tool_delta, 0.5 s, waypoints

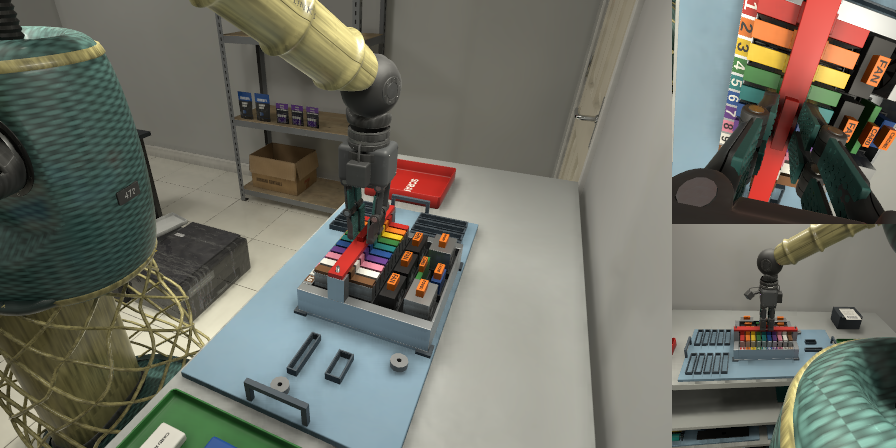R 48 360 603, 0 100 0, 90 0 -43, 22. Base. Camera 1372, 0 51 86, 100 1 0

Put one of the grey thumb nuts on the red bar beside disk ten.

R472522471500500501516
